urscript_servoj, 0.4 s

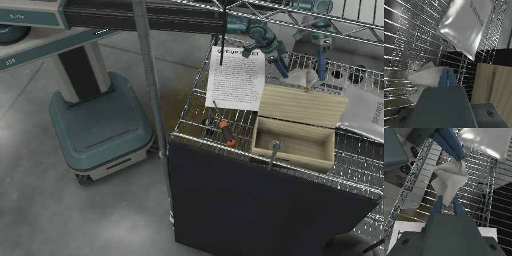R joints -57 233 237 1 -57 0, 598 668 842, 29 46 -84, 84 -54 0, 26. L joints 52 195 201 35 -76 13, 684 761 853, 59 -15 -80, 74 -30 60, 2. Torso joints 555. Camera 1213 4 1812, -48 22 -85, 44 90 -1
servoj([-0.9893, 0.233, 0.237, 0.0095, -0.9982, -0.0082]) # right
rq_move(171) # right
servoj([0.9025, 0.195, 0.201, 0.6079, -1.3192, 0.2318]) # left
rq_move(249) # left
set_torso([0.555])

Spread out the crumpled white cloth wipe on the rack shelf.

servoj([-0.9900, 0.233, 0.237, 0.0089, -0.9981, -0.0072]) # right
servoj([0.9028, 0.195, 0.201, 0.6104, -1.3186, 0.2311]) # left
rq_move(254) # left
set_torso([0.524])
